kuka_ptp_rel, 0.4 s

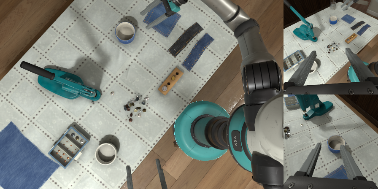R joints -25 44 59 104 -94 79 -37, 325 -486 909, 75 22 -62, 25 -97 -4, 51. L joints 59 42 -28 112 -77 87 -19, 387 48 1067, 9 -77 -63, -99 -14 3, 80. Torso joints 180. Camera 384 -89 1805, -1 -11 -99, -100 9 0

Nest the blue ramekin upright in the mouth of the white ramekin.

R: PTP_REL {A1 5.16, A2 -4.35, A3 -9.16, A4 -5.16, A5 -12.62, A6 -14.77, A7 3.36}
R: GRIP(44.3)
